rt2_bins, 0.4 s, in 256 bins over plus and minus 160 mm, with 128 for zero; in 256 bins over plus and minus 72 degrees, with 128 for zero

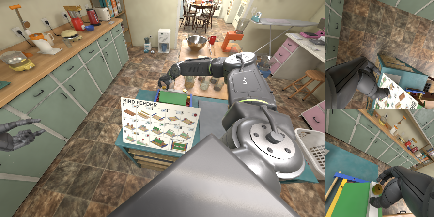R 597 -391 170, -1 -1 -100, 95 31 -2, 42, tips 13 12 104, 20 67 105, 5 67 105, -8 34 55, -18 33 50. L 505 202 356, 22 -89 -40, 2 -41 91, 25, tips 13 -13 105, 13 -66 106, 6 -37 62, -8 -34 56, -18 -33 50. Base. Head -35 52. Camera 116 -43 686, 50 -35 -79, -57 -82 0

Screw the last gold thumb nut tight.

0 128 127 128 128 127 185 122 128 128 128 128 128 128 128 128 128 128 128 128 128 128 128 128 128 128 128 128 128 175 128 128 128 128 128 128 128 128 128 128 128 128 128 128 128 128 128 128 128 128
